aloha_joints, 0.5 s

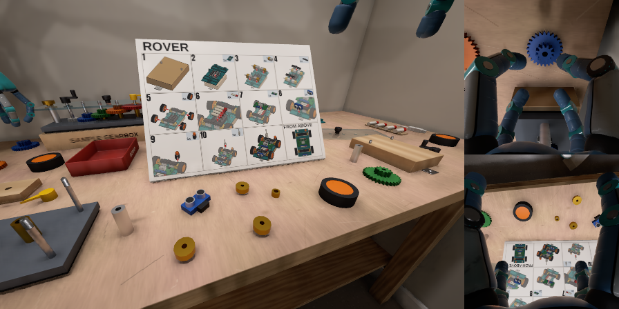R joints 91 21 -47 100 95 -115 8, 354 -8 246, 0 0 -100, 0 100 0, 126, tips 0 -73 123, 72 0 123, 0 72 123, -72 0 123. L joints 36 111 -79 59 -46 67 46, 212 804 82, 0 0 -100, -10 100 0, 46, tips 0 30 123, 30 0 123, 0 -30 123, -30 0 123. Torso joints 405. Base. Head 32 27. Camera 155 49 207, 76 47 -45, 53 -85 0
[0.622, 1.930, -1.384, 1.035, -0.809, 1.161, 0.798, 0.36, 0.000, 0.030, 0.123, 0.030, 0.000, 0.123, 0.000, -0.030, 0.123, -0.030, 0.000, 0.123, 1.596, 0.371, -0.825, 1.753, 1.663, -2.007, 0.144, 1.00, 0.000, -0.073, 0.123, 0.072, 0.000, 0.123, 0.000, 0.072, 0.123, -0.072, 0.000, 0.123, 0.405, 0.000, 0.000, 0.000, 0.559, 0.470]

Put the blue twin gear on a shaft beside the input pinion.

[0.618, 1.901, -1.386, 1.004, -0.809, 1.156, 0.790, 0.36, 0.000, 0.030, 0.123, 0.030, 0.000, 0.123, 0.000, -0.029, 0.123, -0.030, 0.000, 0.123, 1.596, 0.370, -0.826, 1.752, 1.663, -2.008, 0.143, 1.00, 0.000, -0.073, 0.123, 0.072, 0.000, 0.123, 0.000, 0.072, 0.123, -0.072, 0.000, 0.123, 0.405, 0.000, 0.000, 0.000, 0.559, 0.471]
